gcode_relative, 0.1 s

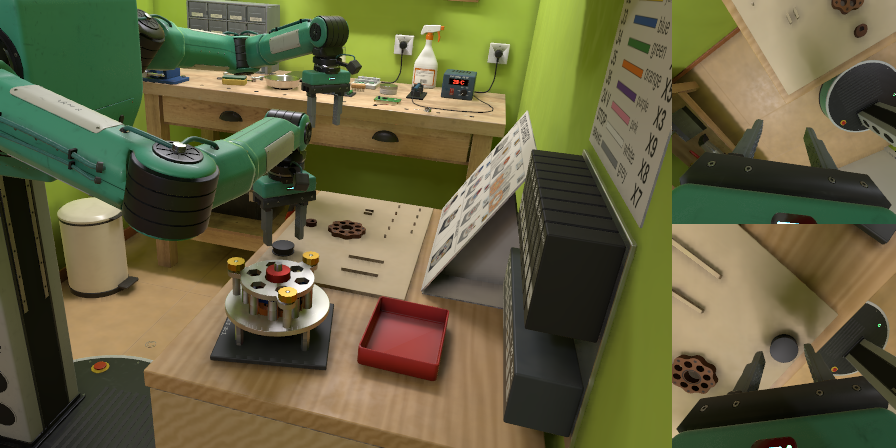R 487 51 43, 0 0 -100, -71 -70 0, 58. L 470 429 184, 0 0 -100, -70 -71 0, 60. Camera 766 -878 503, -17 90 -41, 98 21 6

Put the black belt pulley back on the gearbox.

T1 G91 G1 X0.4 Y-0.2 Z-2.6
